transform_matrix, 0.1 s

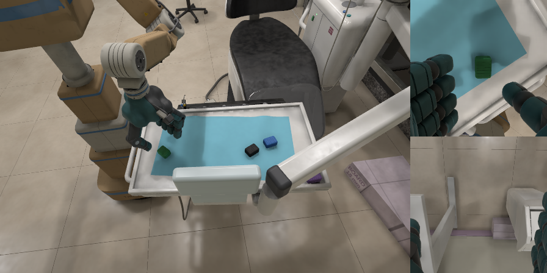R 662 -241 967, 0 0 -100, 0 100 0, 156, tips 0 -96 181, 43 93 184, 14 93 184, -14 93 184, -43 93 184. L 416 377 923, 2 -2 -100, 69 -73 3, 63, tips 0 46 180, 43 -43 183, 14 -43 183, -14 -43 183, -43 -43 183. Camera 829 544 1450, -59 -3 -81, 9 99 -10
right matrix: -1.000 -0.001 -0.003 0.662 -0.001 1.000 -0.003 -0.241 0.003 -0.003 -1.000 0.967; gripper: 0.156; thumb: 0.000 -0.096 0.181; index: 0.043 0.093 0.184; middle: 0.014 0.093 0.184; ring: -0.014 0.093 0.184; little: -0.043 0.093 0.184
left matrix: 0.726 0.688 0.022 0.416 0.688 -0.726 -0.016 0.377 0.005 0.027 -1.000 0.923; gripper: 0.063; thumb: 0.000 0.046 0.180; index: 0.043 -0.043 0.183; middle: 0.014 -0.043 0.183; ring: -0.014 -0.043 0.183; little: -0.043 -0.043 0.183

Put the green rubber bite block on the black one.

right matrix: -1.000 -0.001 -0.001 0.662 -0.001 1.000 -0.002 -0.241 0.001 -0.002 -1.000 0.967
left matrix: 0.726 0.688 0.016 0.419 0.688 -0.726 -0.013 0.377 0.003 0.020 -1.000 0.915; thumb: 0.000 0.044 0.180; index: 0.043 -0.041 0.183; middle: 0.014 -0.041 0.183; ring: -0.014 -0.041 0.183; little: -0.043 -0.041 0.183
